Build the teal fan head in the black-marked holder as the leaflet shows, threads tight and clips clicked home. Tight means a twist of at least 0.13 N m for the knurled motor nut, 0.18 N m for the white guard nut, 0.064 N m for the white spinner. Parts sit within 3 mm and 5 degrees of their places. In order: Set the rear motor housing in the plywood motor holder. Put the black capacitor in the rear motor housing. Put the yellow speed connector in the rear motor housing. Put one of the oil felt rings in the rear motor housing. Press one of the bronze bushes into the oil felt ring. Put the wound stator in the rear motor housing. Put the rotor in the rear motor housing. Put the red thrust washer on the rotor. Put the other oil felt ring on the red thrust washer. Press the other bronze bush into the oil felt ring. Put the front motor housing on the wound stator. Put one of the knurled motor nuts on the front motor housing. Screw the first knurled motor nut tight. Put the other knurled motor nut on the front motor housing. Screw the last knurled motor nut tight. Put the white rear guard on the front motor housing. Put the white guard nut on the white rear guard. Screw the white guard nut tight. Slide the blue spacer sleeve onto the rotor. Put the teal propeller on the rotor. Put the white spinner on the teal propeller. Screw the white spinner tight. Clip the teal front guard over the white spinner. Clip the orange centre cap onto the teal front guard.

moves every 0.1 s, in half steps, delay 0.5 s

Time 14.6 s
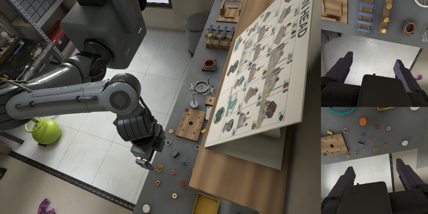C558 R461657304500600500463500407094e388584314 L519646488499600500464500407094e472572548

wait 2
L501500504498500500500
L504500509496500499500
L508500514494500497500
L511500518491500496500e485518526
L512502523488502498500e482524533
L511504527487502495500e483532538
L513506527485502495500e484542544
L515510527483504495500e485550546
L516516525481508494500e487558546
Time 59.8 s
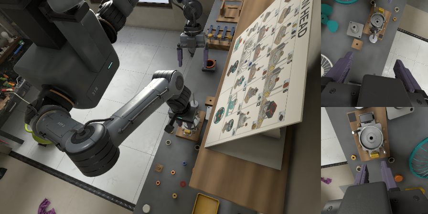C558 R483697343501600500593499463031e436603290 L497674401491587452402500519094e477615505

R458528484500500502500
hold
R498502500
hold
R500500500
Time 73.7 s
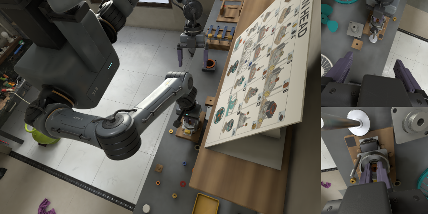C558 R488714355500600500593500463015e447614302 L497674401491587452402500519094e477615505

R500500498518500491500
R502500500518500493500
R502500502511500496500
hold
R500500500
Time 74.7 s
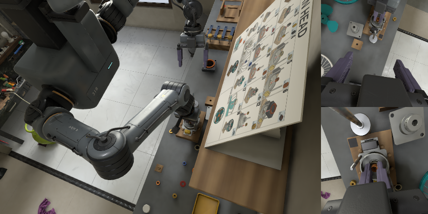C558 R488713355506599514593499463015e442616291 L497674401491587452402500519094e477615505

R500510502
R498506502
hold
hold
R498498502
R498492502
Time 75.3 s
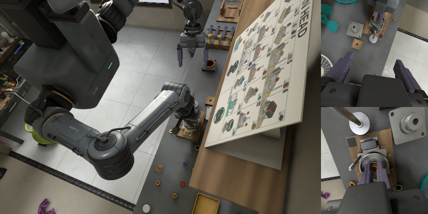C558 R488714355507599513593499463015e442617291 L497674401491587452402500519094e477615505

R498492502
R500496500
hold
hold
R502500500507500497500
R502500498511500496500
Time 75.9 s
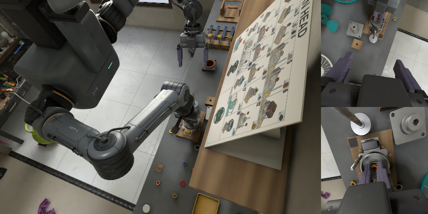C558 R487713356506599513593499463015e442616291 L497674401491587452402500519094e477615505

R500500498509500498500
hold
hold
R500500500
hold
R500502500
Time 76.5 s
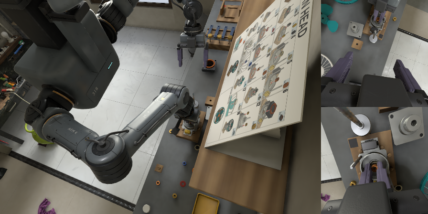C558 R488713355508598518593499463015e440618288 L497674401491587452402500519094e477615505

R500504500
R498508502e502498502
R498512502
R500510500
hold
hold
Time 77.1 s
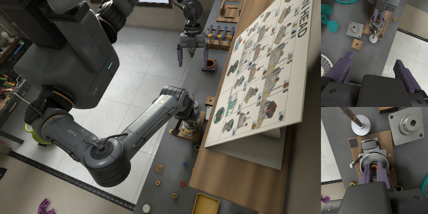C558 R488713355508598519593499463015e440618288 L497674401491587452402500519094e477615505

hold
R502502498
R502506498
hold
hold
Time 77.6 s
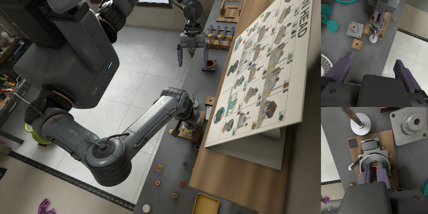C558 R488715356508598519593499463015e440619288 L497674401491587452402500519094e477615505

R500504498500500500514
R500502498500500500508
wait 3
R500504500
R500492500
R502472498
R502448498
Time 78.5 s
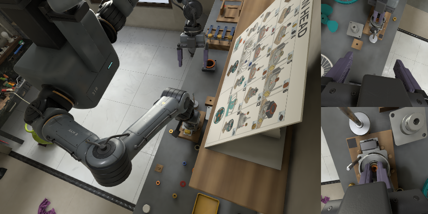C558 R488716355508598519593500463016e440619288 L497674401491587452402500519094e477615505

R500430500
R500426500e486450501
R498434500e484456499
R489442484502500498500
R475448457507504495500
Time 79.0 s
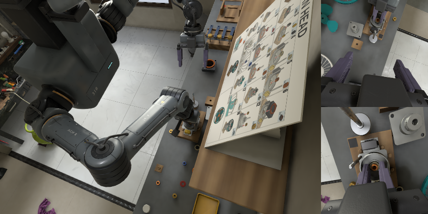C558 R488711355508598519593499463023e439616287 L497674401491587452402500519094e477615505

R461454434511506494540
R456458421513506494540
R452458418516506493540e390504414
R450456418516508493540e380506423
R448456417516510493540
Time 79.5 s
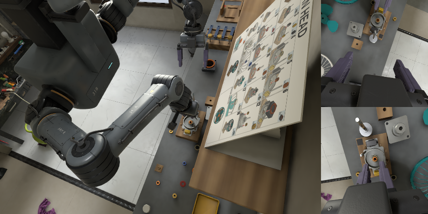C558 R486693352510597521593498463023e431606281 L497673401491587452402500519094e477615505

R448458419520512493540
R452466430519512495540
R465478449513510496536
R481488470509506498500
R492496488
